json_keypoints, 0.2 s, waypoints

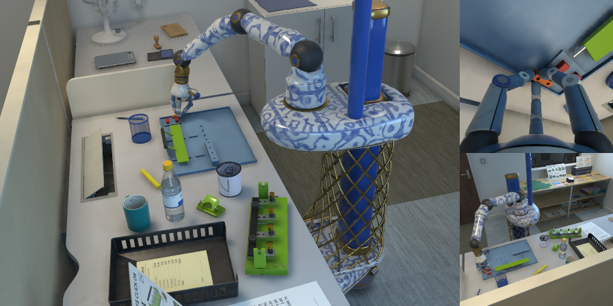R 471 -452 27, 14 0 -99, 97 18 14, 12, tips 0 -12 146, 13 7 147, -14 7 146. Base. Camera 635 1588 1106, -15 -83 -54, -97 22 -6
{"arm": {"points": [453.8, -452.0, 146.1, 455.8, -454.8, 25.1, 486.6, -449.2, 29.6], "thumb": [0.0, -11.9, 146.2], "index": [12.7, 6.7, 146.7], "middle": [-13.5, 7.2, 146.1]}, "base": [0.0, 0.0, 0.000]}

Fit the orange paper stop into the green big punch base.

{"arm": {"points": [449.3, -452.1, 144.8, 456.9, -453.9, 24.6, 476.4, -450.4, 27.5], "thumb": [0.0, -9.5, 145.2], "index": [6.9, 4.3, 143.6], "middle": [-8.7, 4.9, 144.1]}, "base": [0.1, -0.1, 0.000]}
